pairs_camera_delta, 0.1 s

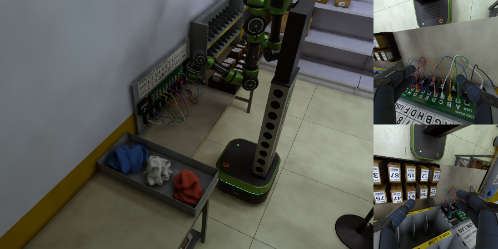R 426 -620 2385, -32 89 32, -21 26 -94, 80, tips 0 -49 146, 12 48 147, -12 48 147. L 44 -238 1992, 5 45 89, -61 72 -33, 79, tips 0 49 146, 12 -47 147, -12 -47 147. Base. Camera 1490, 1 -74 -67

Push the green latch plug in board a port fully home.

R: position x=+0 y=+0 z=+0 thumb thumb_x=+0 thumb_y=+0 thumb_z=+0 index index_x=+0 index_y=+0 index_z=+0 middle middle_x=+0 middle_y=+0 middle_z=+0 | L: position x=+54 y=-6 z=-24 rotation rx=+4.5 ry=+3.6 rz=+0.5 grip=+1 thumb thumb_x=+0 thumb_y=-1 thumb_z=+0 index index_x=+0 index_y=+0 index_z=+0 | base forward=+0 left=+0 turn_left=+0.0
